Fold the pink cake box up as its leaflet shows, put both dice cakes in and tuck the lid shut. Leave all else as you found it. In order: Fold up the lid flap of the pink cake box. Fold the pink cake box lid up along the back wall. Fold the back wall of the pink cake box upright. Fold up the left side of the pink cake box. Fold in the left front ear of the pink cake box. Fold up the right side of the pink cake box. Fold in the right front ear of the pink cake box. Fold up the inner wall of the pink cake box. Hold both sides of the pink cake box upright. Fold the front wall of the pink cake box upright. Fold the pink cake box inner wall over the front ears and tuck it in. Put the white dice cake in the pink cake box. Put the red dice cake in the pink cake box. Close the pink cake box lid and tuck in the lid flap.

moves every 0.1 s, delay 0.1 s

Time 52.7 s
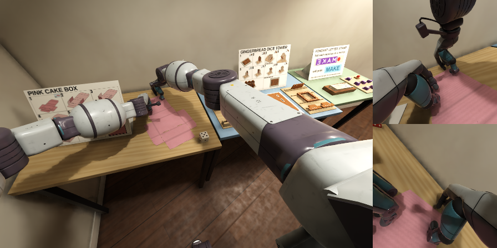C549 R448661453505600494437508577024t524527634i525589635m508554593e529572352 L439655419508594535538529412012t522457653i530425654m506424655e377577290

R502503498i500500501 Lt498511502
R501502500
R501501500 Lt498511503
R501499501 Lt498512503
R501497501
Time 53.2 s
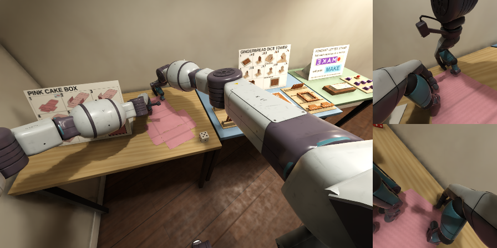C549 R449660452505600494437508577024t524527634i525590635m508554593e533571353 L439654419508594535538529412013t522458653i530425654m506424655e377577290

R500495501
R500493500 Lt498512502
Ri500499499 Lt498512502
Re501495501
Lt497513502
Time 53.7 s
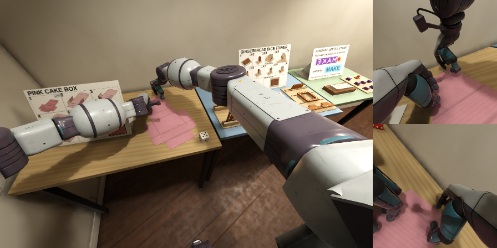C549 R449658451505600494437508577024t524527634i525590636m508554593e535569354 L438654419508593535538529412013t522458653i530425654m506424655e377577290

R499501502
hold
R498501504498500498500
R494500507496500496500 L499512500
R490502508495499496500 L499513500
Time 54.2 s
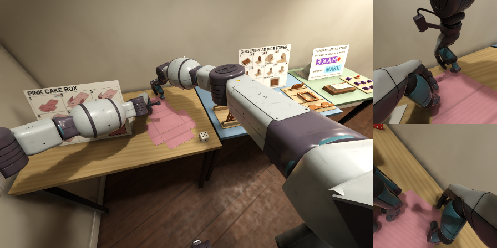C549 R449658452506600492437510577024t524527634i525589635m508554593e533568354 L438654419508593535538529412014t521459653i530425654m506424655e376577290

R491507506 Lt498513502
R495512504 L499514499
R499510504
R500507503 L500514500
Lt497514502
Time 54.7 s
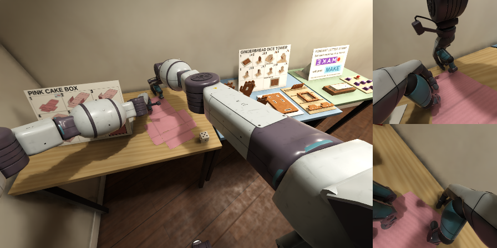C549 R447660453509599488437515576024t524527634i525589635m508554593e513572347 L439654420508593535538529412013t522458653i530425654m506424655e377577290

Lt498515502
R500503500
R501503497 Lt498515502
R504503496i500501501 Lt498515502
R504504496 Lt497515502
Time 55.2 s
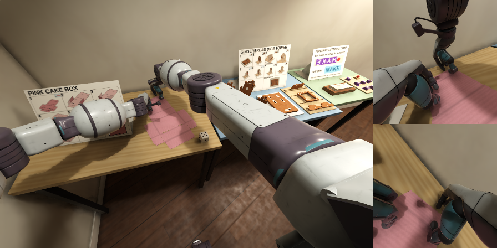C549 R447660453510599489437515576024t524527634i525589635m508554593e517572349 L439655420508593535538529412014t522459653i530425654m506424655e377577290

R503504496
R502504496 Lt498516503
R502503497
R502504498
R502504498i500497501
